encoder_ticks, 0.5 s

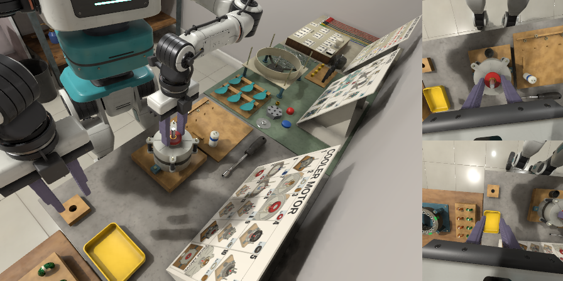R joints 102 47 -96 85 98 -94 30, 521 -287 200, 0 0 -100, -13 99 0, 39. L joints 86 11 -86 88 87 -93 88, 445 -6 128, 0 0 -100, -19 98 0, 47. Torso joints 372. Base. Camera 815 -254 654, -43 48 -76, 62 77 13
3213,2581,957,3009,3164,981,2389,39,3031,2176,1071,3051,3033,988,3046,47,372,0,0,2048

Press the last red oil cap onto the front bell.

3212,2580,957,3006,3164,981,2388,39,3018,2175,1063,3047,3021,999,3043,38,372,0,0,2048
